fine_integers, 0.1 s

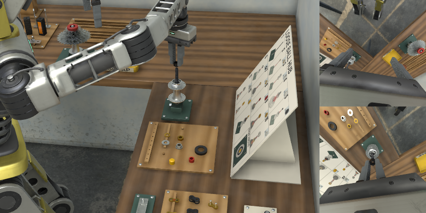R 534 -13 184, 0 0 -100, -61 80 0, 15. L 319 121 324, 0 0 -100, 0 100 0, 110. Base. Camera 1 -1300 1046, 28 75 -60, 93 -36 -3
53358,-1315,18362,10031,-29732,-37,1532,31921,12132,32392,-4,31415,-5,11000,0,0,0

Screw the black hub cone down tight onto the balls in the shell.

53371,-1415,18062,10023,-29736,-38,1088,31923,12125,32390,-4,31416,-4,11000,-2,1,3
